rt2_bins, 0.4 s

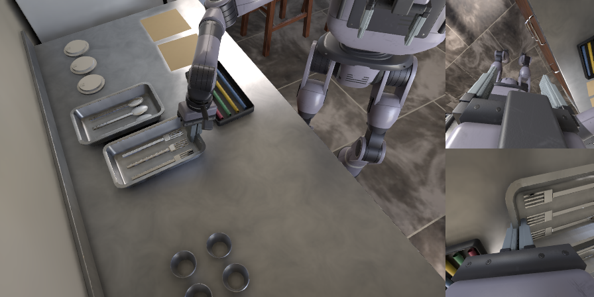R 560 -469 20, 18 -16 -97, 68 -69 24, 7. L 339 -41 288, 0 0 -100, 0 -100 0, 94. Camera 1050 -196 764, -52 -20 -83, -30 95 -4

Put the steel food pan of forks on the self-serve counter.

0 127 130 157 118 118 129 255 128 128 128 128 128 128 0
